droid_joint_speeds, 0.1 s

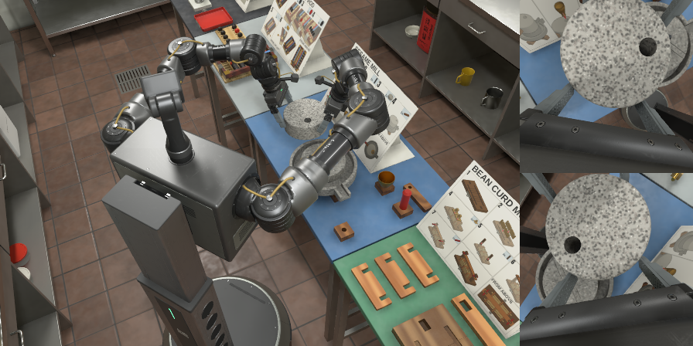R joints 103 19 -106 67 -70 33 -140, 625 -133 186, -9 36 -93, 97 24 -1, 110. L joints 95 12 -88 82 -73 6 -93, 590 3 182, 9 -35 -93, -97 -26 1, 110. Torso joints 732. Base. Camera -490 -655 1370, 51 38 -77, 52 -85 -8

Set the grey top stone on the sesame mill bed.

[0.13, 0.33, -0.09, 0.38, -0.11, 0.11, -0.33, 0.00, 0.05, -0.29, 0.04, 0.35, -0.05, -0.35, 0.91, 0.00, -0.004, 0.000, 0.000, 0.00]
